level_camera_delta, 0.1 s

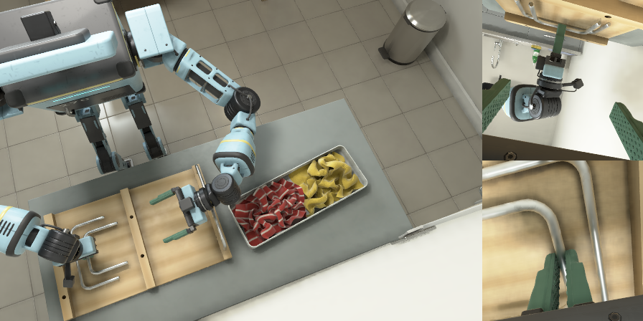R -427 1168 121, 0 100 0, -93 0 -35, 9. L -187 1047 206, -89 24 -38, 40 0 -92, 108. Base. Camera 1205, 4 94 35, 100 -4 0

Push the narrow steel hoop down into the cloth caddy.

R501484500502503498491 L500500500
